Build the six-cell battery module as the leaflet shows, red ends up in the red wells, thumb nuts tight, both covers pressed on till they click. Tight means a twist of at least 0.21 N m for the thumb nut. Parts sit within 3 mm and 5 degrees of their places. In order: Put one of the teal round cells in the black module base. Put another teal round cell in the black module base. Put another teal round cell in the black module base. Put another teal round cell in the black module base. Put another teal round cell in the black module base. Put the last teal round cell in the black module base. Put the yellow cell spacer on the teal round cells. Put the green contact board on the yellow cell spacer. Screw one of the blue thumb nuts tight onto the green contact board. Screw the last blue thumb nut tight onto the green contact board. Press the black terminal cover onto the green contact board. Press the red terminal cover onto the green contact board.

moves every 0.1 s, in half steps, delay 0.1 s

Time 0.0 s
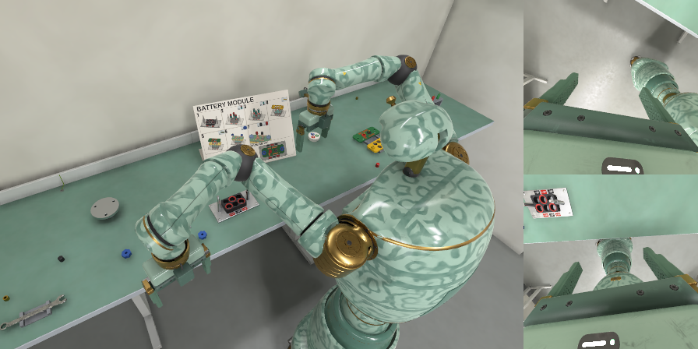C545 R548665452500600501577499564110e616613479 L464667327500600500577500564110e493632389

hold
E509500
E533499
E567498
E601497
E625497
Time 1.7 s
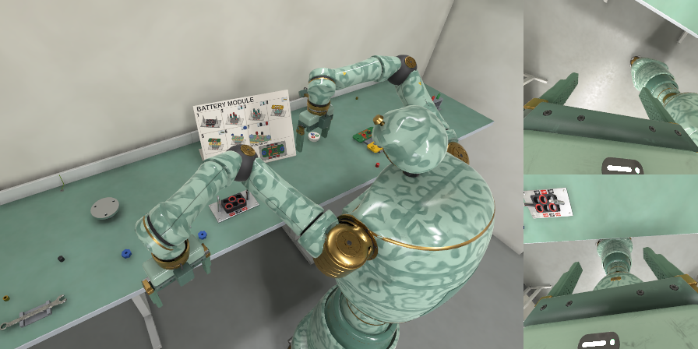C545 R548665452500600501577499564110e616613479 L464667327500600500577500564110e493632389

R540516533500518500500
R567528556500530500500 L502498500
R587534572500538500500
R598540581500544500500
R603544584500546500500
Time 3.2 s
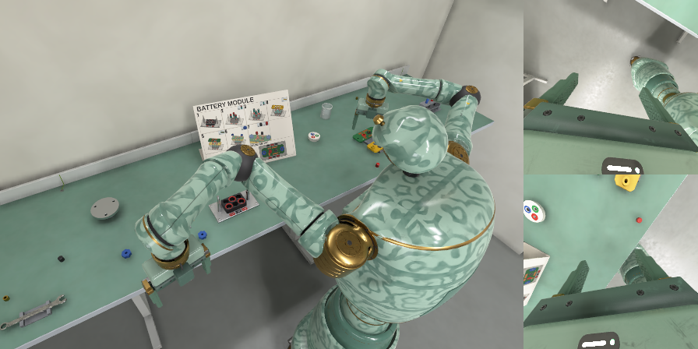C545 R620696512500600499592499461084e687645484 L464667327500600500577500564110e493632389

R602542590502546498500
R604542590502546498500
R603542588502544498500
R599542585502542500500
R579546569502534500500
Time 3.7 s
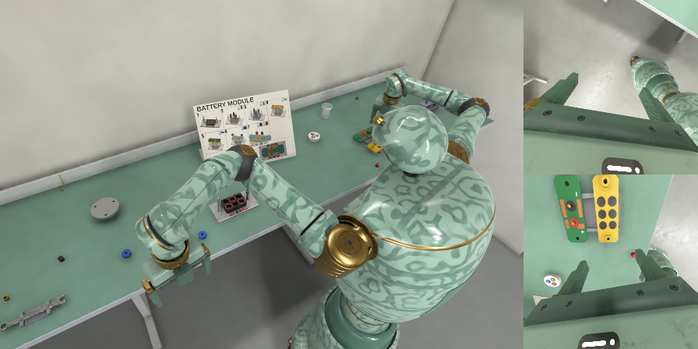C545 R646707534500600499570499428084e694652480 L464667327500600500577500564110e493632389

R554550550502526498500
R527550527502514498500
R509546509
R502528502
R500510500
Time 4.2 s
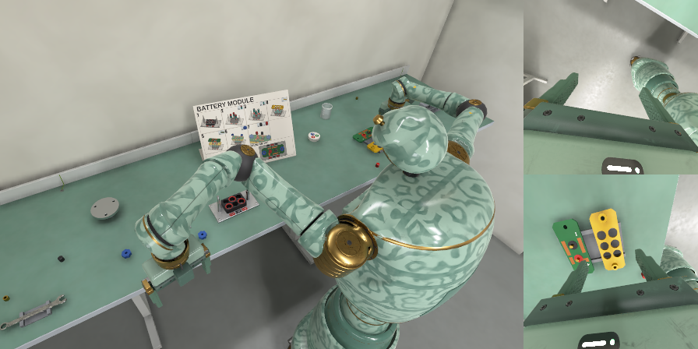C545 R654719541501600499561498421084e693654481 L464667327500600500577500564110e493632389

hold
hold
R500518500500500500490
R500538500
R502556500
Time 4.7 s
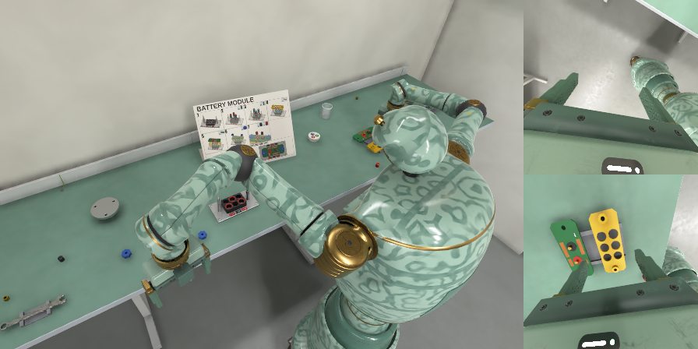C545 R653723541501600499561499421074e692654481 L464667327500600500577500564110e493632389

R502564500
R502558500
R500546500
R498536500
R500528500
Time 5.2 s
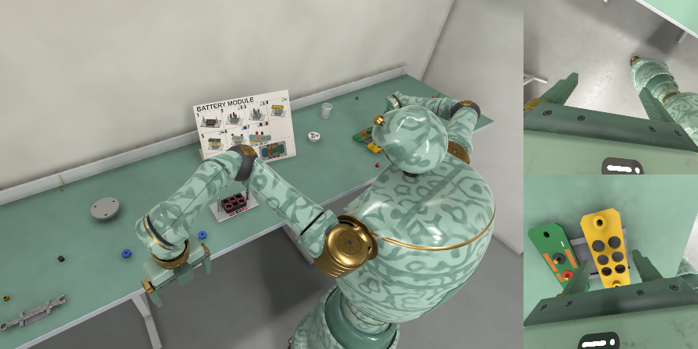C545 R653737541501600499561498421074e689656484 L464667327500600500577500564110e493632389

R502516500
hold
hold
hold
hold
R500498500500500500460
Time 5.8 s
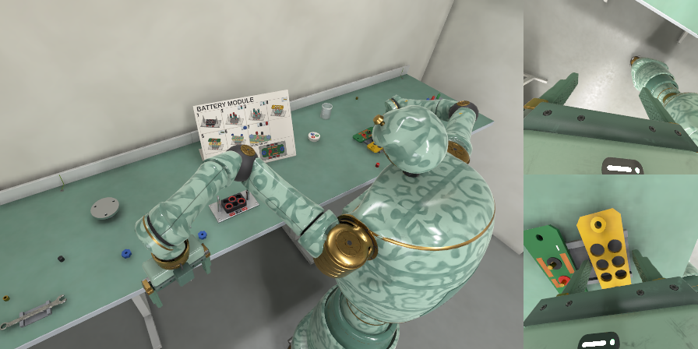C545 R654739541501600499561499421074e689657484 L464667327500600500577500564110e493632389

R500498500500500500460
R500500498502500500460
R500500498502500500490
R500500498500500500490
R500500500500500500490
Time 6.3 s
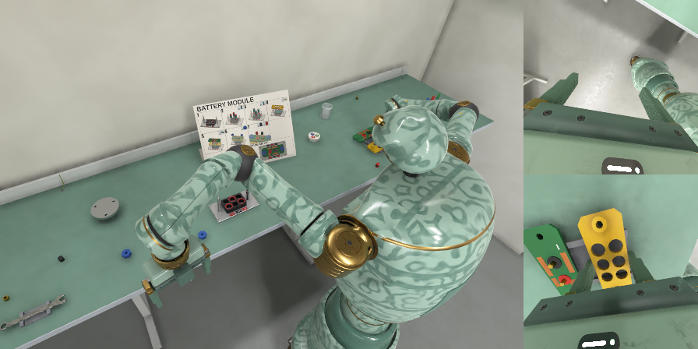C545 R653739541501600500561499421057e689657484 L464667327500600500577500564110e493632389

hold
hold
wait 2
R500478500
R500454500
R502428500
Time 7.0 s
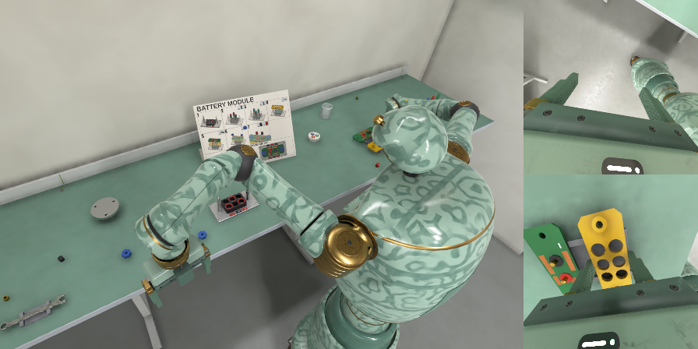C545 R653734541501600500561500421057e690656483 L464667327500600500577500564110e493632389

R502412498
R500402498
R500404498
R500418500
R500438500
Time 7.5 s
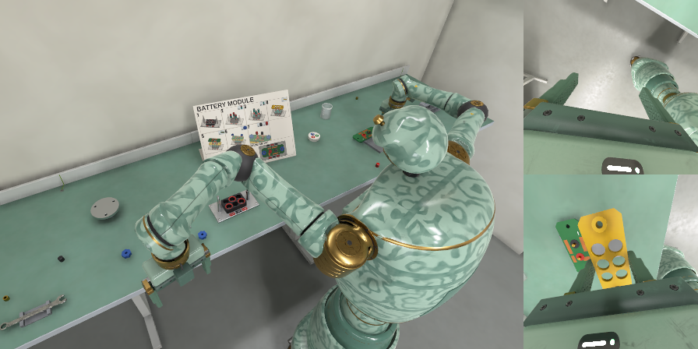C545 R653712541500600500561500421057e694653480 L464667327500600500577500564110e493632389

R500466500
R500486500
hold
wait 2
B502502501
B507505503
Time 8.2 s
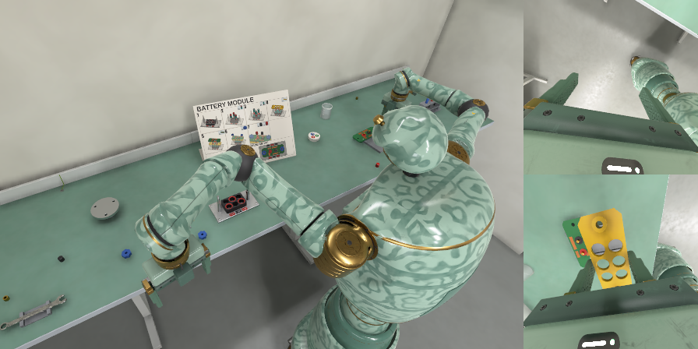C545 R653707541501600500561499421057e693653480 L464667327500600500577500564110e493632389

B511509504
B516512506
B520516507
L500500500 B523518509
B525521510
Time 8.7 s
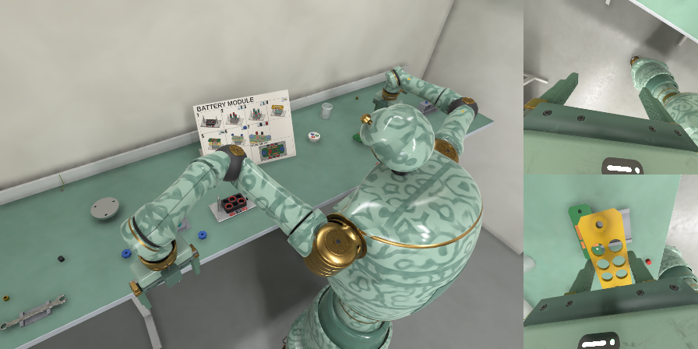C545 R641707544501600500562499422057e680653484 L456667326500600500575500566110e482632389

B527522511
B528523510
B528522511
B527522510
B525520510
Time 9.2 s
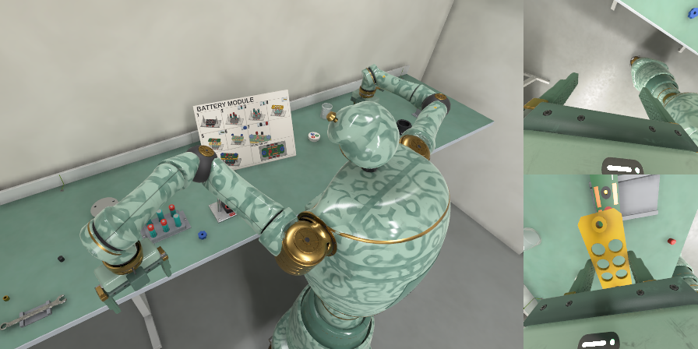C545 R616707548501600500565499424057e657653491 L439667324500600500573500569110e463632387

B523518509
B520516508
B516513506
B511509504
B506505502
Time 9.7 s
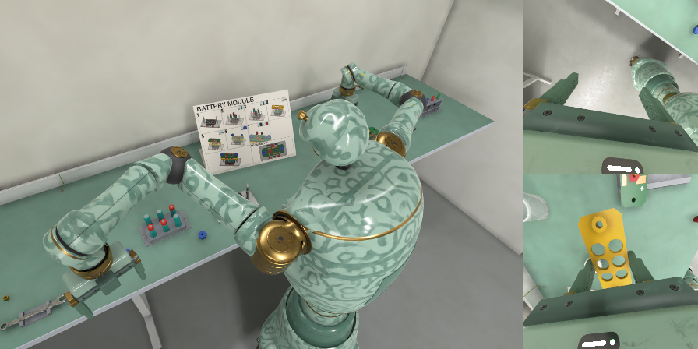C545 R597707551501600500568499426057e642653494 L427667321500600500571500571110e451632386

hold
hold
hold
hold
hold
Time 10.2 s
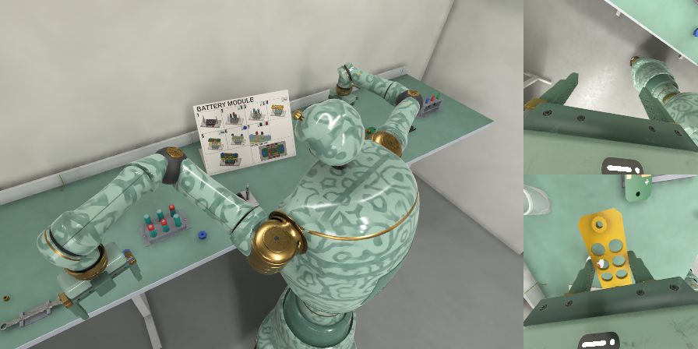C545 R596707551501600500568499426057e641653494 L427667321500600500571500571110e450632386

hold
L502500500498502498500
L502502504496502496500
L504504506494504494500
L506506508494506492500e502520514
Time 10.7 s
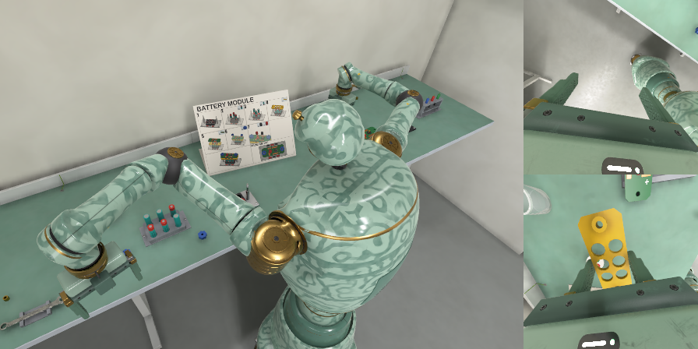C545 R596707551501600500568499426057e641653494 L427668322503600497572500569110e451634387

L508508510492508490500e503530518
L508510512488508486500e505536522
L511510516485510484500e507538522
L513512518485512482500e511544528
L515514518483514481500e511550526
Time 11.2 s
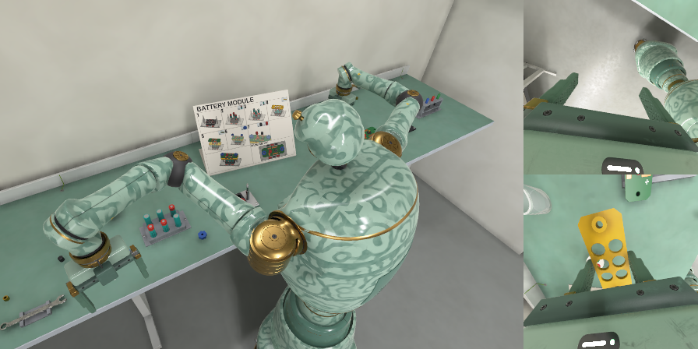C545 R596707551501600500568499426057e641652494 L430670326514598485578498563110e452643393

L514516514481514479500e511558524
L514512510479518479500e511562520
L512500494477520481500e504566508
L505480474473526483500e494566492
L496456452472528489500e479558471
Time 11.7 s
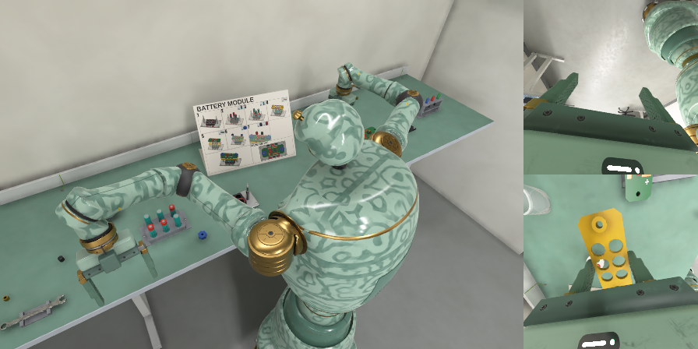C545 R596707551501600500568499426057e641652494 L432671326526589463587496549110e454659396

L490438440472532491500e469552455
L490422436470532491500e464546443
L492412440464534487500e464544435
L494402450459534481500e468546431
L495396464455536473500e470546425
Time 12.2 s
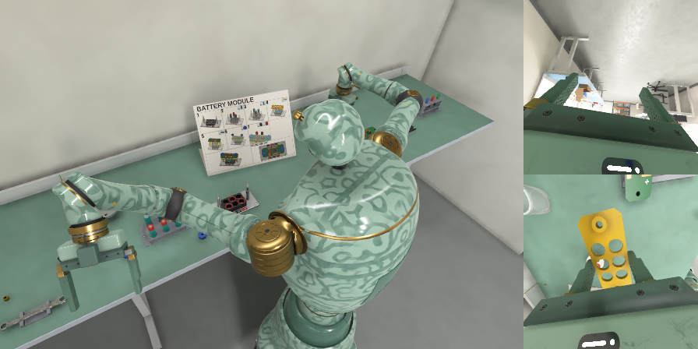C545 R596707551501600500568499426057e641653494 L430651311519571432597496523110e445671382

L495392478449534466500e473544419
L494390496445532456500e477544413
L491392516442528446500e481540407
L487398536438522436500e487536402
L482410555436514428500e491532398
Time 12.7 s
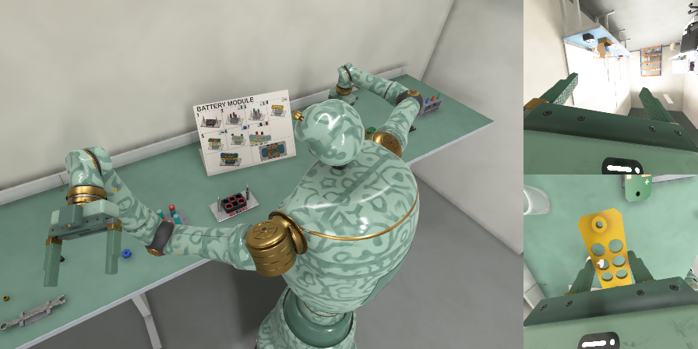C545 R596707551501600500568499426057e641653494 L428623313516521404592461506110e439681360

L474424573431506420500e497526394
L467446589429496412500e500516390
L459470601427482408500e506510390
L454500610423468406500e512502390
L462524625413448411500e517496393
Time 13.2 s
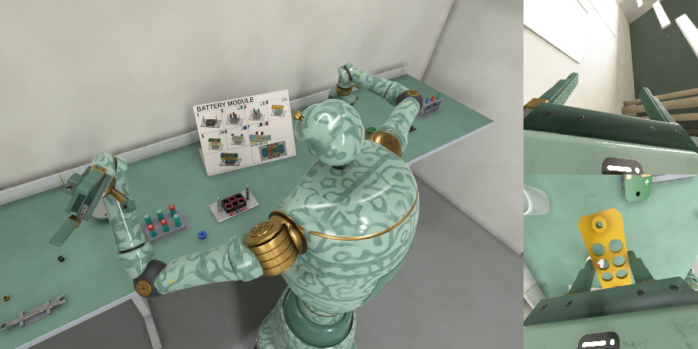C545 R596707551501600500568499426057e642653494 L419612338511448415538423552110e440685333

L499536658400426431500e521498409
L544538685399422469500
L574544696406434501500
L584560695412446517500e512516488
L584586691415450523500e512518490
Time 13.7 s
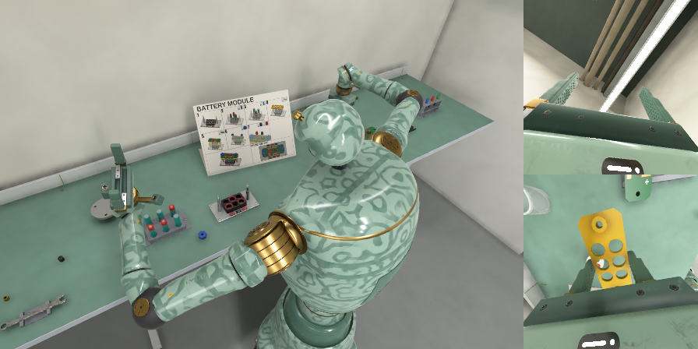C545 R596707551501600500568499426057e641653494 L428625384524403492473486595110e444687321

L578614682417452527500e512518492
L570640670419454533500e512516490
L561662656419456535500e512516490
L546672637423462531500e512516492
L522662617426470516500e510516498
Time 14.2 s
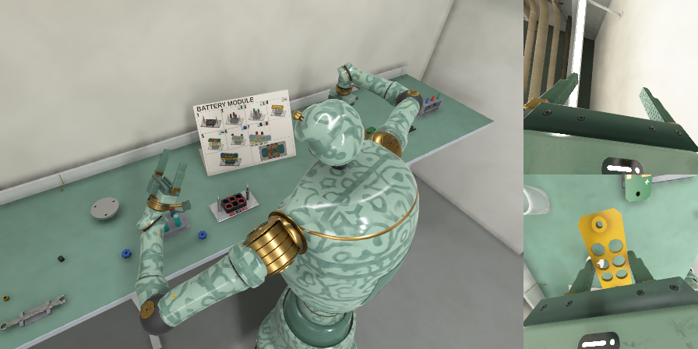C545 R596707551501600500568499426057e641653494 L445662425534433565435533569110e447693320

L487630602430478486500e506516510
L453592596434486448500e505518522
L431558586445494416500e501520536
L426542578457496397500
L432538570464496389500
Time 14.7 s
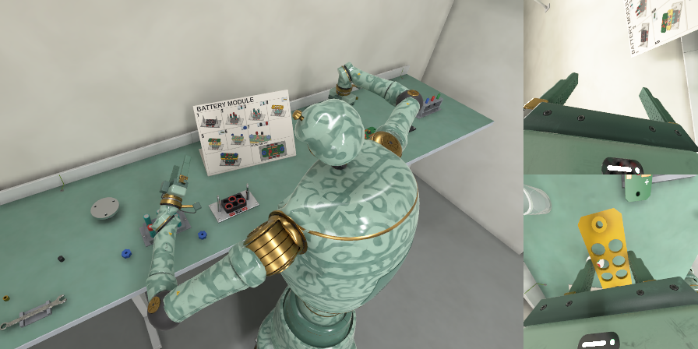C545 R596707551501600500568499426057e641653494 L435686449505467594464587533110e448698327

L446540564470498385500
L460544557472498385500
L476548553474498385500
L492548548474498389500e506516548
L507550546474498391500
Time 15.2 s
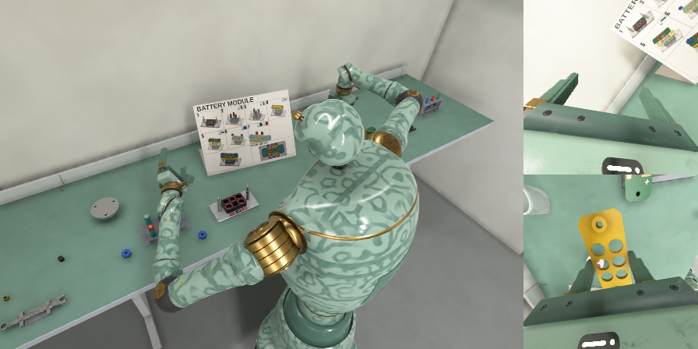C545 R596707551501600500568499426057e641653494 L427699464486499599557581509110e449703339

L517548541473498397500
L533548535469498405500e493492544
L543542527463498415500e485476540
L548540514456498425500e477462539
L544536499448498438500e471448535
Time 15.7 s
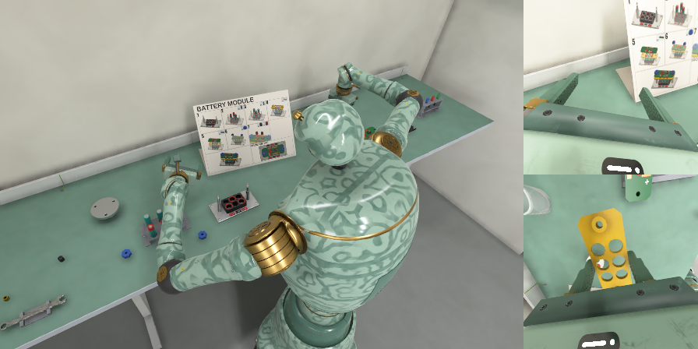C545 R596707551501600500568499426057e641652494 L436710472498537593599513497110e447699350

L537532481444494450500e467438529
L525528467443490460500e467432525
L515522456443486466500e471432521
L504516446445482472500e475434517
L498510440447478478500e478436515
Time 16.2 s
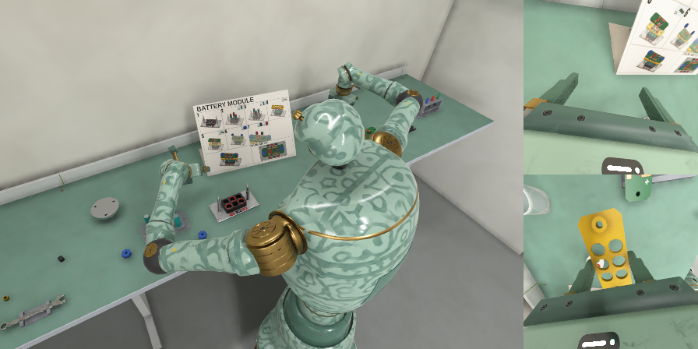C545 R596707551501600500568499426057e641652494 L442717464510575565597478511110e439683356

L492504436449476484500e482440513
L488496436452476488500e486442510
L484492436456476491500e488444508
L480488439460476495500
L478484441464476497500
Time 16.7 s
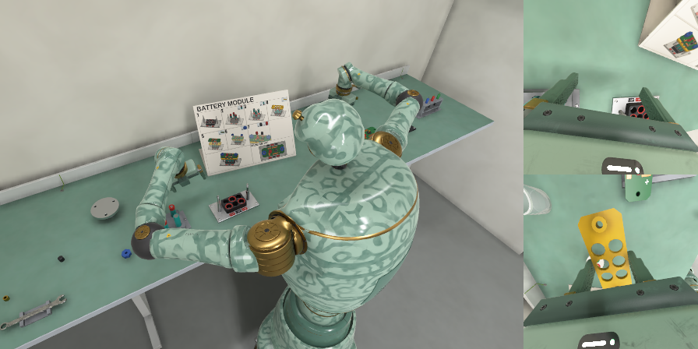C545 R596707551501600500568499426057e641653494 L439716448508594532589478541110e436669358

L478482443468476499500
L480482449472478501500
L480480453474480503500
L483480459478482503500
L485482464482486503500
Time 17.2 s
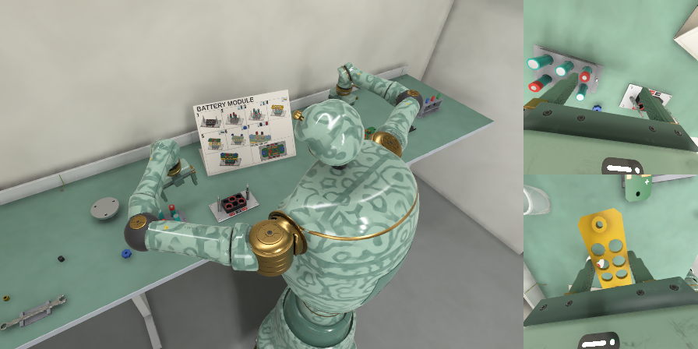C545 R596707551501600500568499426057e641653494 L434712436503599510579492561110e435660357

L487484470486488502500
L489486476488490502500
L491490482490492502500
L496494488494496502500
L498496492
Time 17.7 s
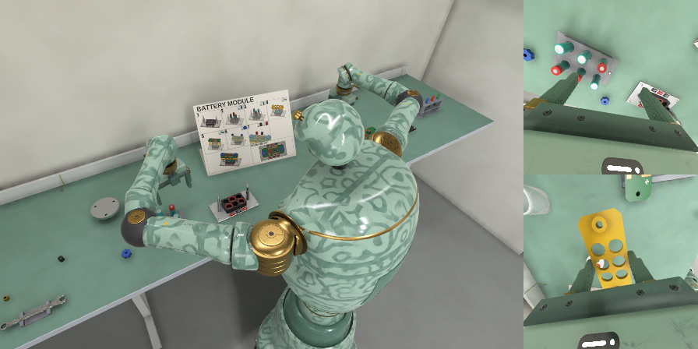C545 R596707551501600500568499426057e641653494 L431709430500600500573500568110e435656357

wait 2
L500500500
hold
L498504500500500500460
L492512496500498500460
L488520494500498500460
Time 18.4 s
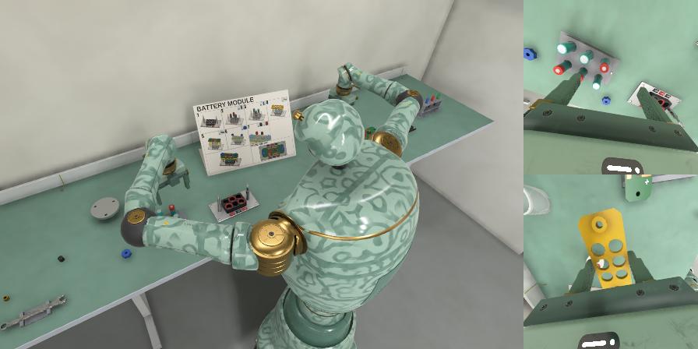C545 R596707551501600500568499426057e641653494 L430710430500600500573500568072e435656357

L486524492500500500466
L486524494500500500500
L486526494
L488530496
L494540496
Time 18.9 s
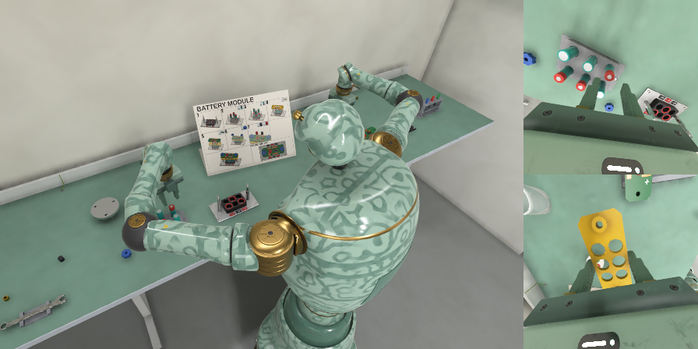C545 R596707551501600500568499426057e641653494 L426717429500600500573500569038e435660356

L500546498
L500542500
L500532500
L500518500
hold
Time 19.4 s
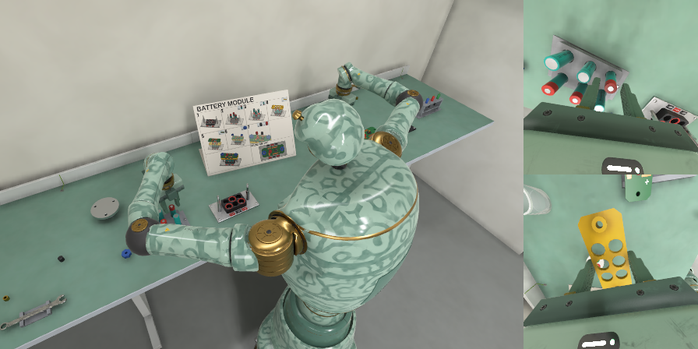C545 R596707551501600500568499426057e641653494 L426726429500600500573500569038e435665356

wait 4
L500498498
hold
hold
L502498498500500500462
hold
hold
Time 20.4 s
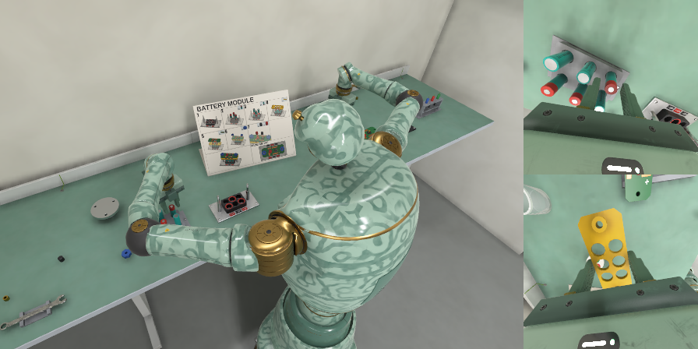C545 R596707551501600500568499426057e641653494 L426726428500600500573500569020e435665356

L500500500
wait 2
L502478498
L502454498
L500420498
L506398500
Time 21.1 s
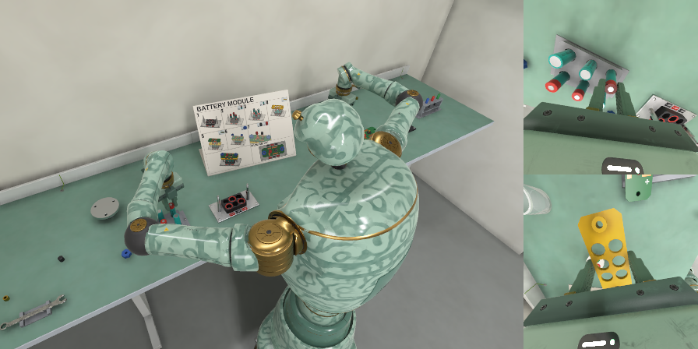C545 R596707551501600500568499426057e641653494 L426720428500600500573500569020e435661356

L528392505
L560408510
L599444519
L625478524
L637498524
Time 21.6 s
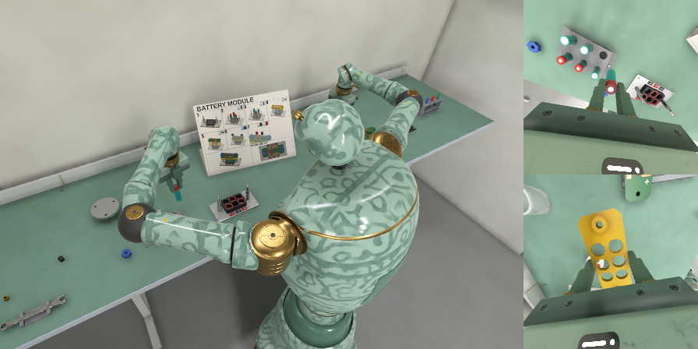C545 R596707551501600500568499426057e641653494 L441699431500600500573500569020e435649359

L639500524
L639500524
L631502522
L597522517
L556544510
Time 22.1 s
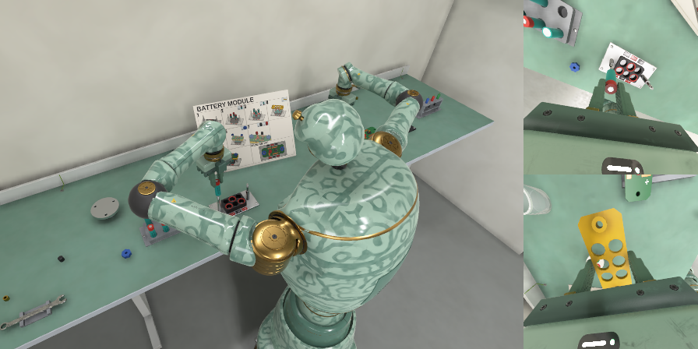C545 R596707551501600500568499426057e641653494 L475700437499600500573501569020e440644374

L524562503
L508568500
L502560498
L502548498e500542502
L502528500
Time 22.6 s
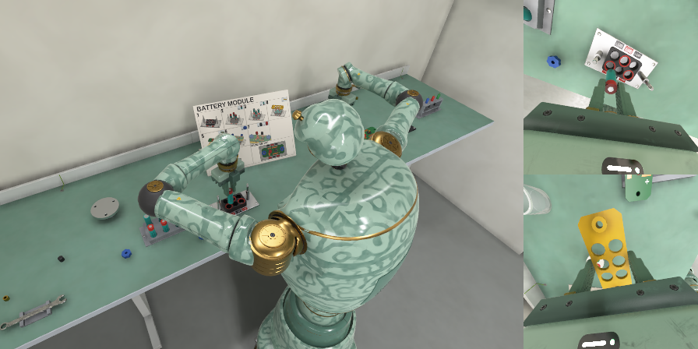C545 R596707551501600500568499426057e641652494 L479716438500600499573500569020e440655376

L500510500
hold
hold
L492500500
L484504501
